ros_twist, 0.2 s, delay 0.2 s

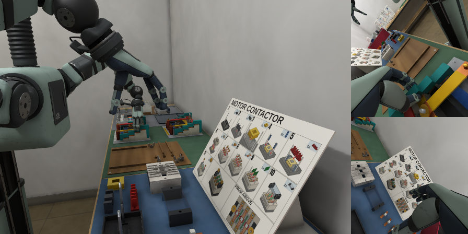R 368 -294 304, -1 0 -100, 95 30 -1, 81, tips 13 -10 103, 18 89 104, 3 90 105, -11 90 102. L 357 407 61, -2 1 -100, -2 100 1, 11, tips 13 -26 104, 21 -50 105, 6 -50 104, -8 -36 46. Base. Camera 367 -780 394, 16 96 -23, 98 -17 -4

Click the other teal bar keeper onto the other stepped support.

right_twist: {linear: {x: 0.000, y: 0.000, z: 0.000}, angular: {x: 0.00, y: 0.00, z: 0.00}}
right_gripper: {position: 0.081}
right_thumb: {thumb_x: 0.000, thumb_y: 0.000, thumb_z: 0.000}
right_index: {index_x: 0.000, index_y: 0.000, index_z: 0.000}
right_middle: {middle_x: 0.000, middle_y: 0.000, middle_z: 0.000}
right_ring: {ring_x: 0.000, ring_y: 0.000, ring_z: 0.000}
left_twist: {linear: {x: 0.000, y: 0.000, z: 0.000}, angular: {x: 0.00, y: 0.00, z: 0.00}}
left_gripper: {position: 0.013}
left_thumb: {thumb_x: -0.006, thumb_y: 0.058, thumb_z: 0.023}
left_index: {index_x: 0.005, index_y: -0.030, index_z: 0.010}
left_middle: {middle_x: 0.003, middle_y: -0.027, middle_z: 0.012}
left_ring: {ring_x: 0.000, ring_y: 0.000, ring_z: 0.000}
cmd_vel: {linear: {x: 0.000, y: 0.000}, angular: {z: 0.00}}
